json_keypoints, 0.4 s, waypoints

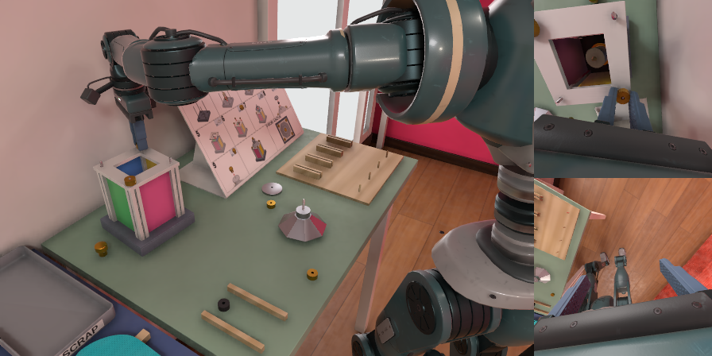R 357 -214 383, 0 0 -100, 0 -100 0, 110. L 380 654 175, 0 0 -100, 92 40 0, 20. Base. Camera -458 493 614, 82 -12 -55, -15 -99 0
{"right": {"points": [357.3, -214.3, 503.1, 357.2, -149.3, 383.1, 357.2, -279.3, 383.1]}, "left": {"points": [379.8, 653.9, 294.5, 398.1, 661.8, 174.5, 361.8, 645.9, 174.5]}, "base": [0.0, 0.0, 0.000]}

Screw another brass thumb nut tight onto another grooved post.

{"right": {"points": [357.1, -214.6, 503.1, 357.1, -149.6, 383.1, 357.1, -279.6, 383.1]}, "left": {"points": [379.8, 653.0, 294.5, 394.9, 648.0, 174.5, 364.9, 657.9, 174.5]}}
